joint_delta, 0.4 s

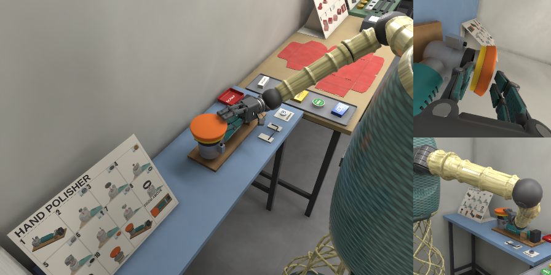R joints 60 67 81 108 -150 35 119, 647 -188 153, 37 93 0, 0 0 100, 48. Torso joints 806. Base. Camera 161 527 929, 44 -55 -71, -80 -59 -4

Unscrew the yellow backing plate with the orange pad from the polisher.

R516525474512526515475500 T498
